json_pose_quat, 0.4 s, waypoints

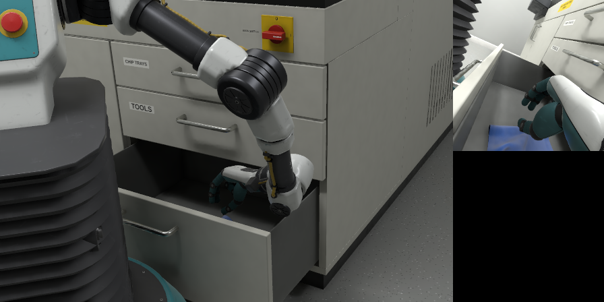R 211 -387 334, 26 45 -85, 77 43 47, 22, tips 15 28 125, 24 66 125, 6 65 126, -10 40 66, -22 39 60. Camera -1017 -198 1030, 90 -15 -41, -19 -98 -6
{"arm": {"position": [0.211, -0.387, 0.334], "rotation": [0.008, 0.459, 0.846, 0.272], "gripper": 0.022, "thumb": [0.015, 0.028, 0.125], "index": [0.024, 0.066, 0.125], "middle": [0.006, 0.065, 0.126], "ring": [-0.010, 0.040, 0.066], "little": [-0.022, 0.039, 0.060]}}

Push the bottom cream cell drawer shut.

{"arm": {"position": [0.186, -0.367, 0.377], "rotation": [0.109, 0.478, 0.795, 0.357], "gripper": 0.013, "thumb": [0.015, 0.035, 0.123], "index": [0.024, 0.063, 0.125], "middle": [0.006, 0.060, 0.124], "ring": [-0.010, 0.040, 0.065], "little": [-0.021, 0.039, 0.059]}}
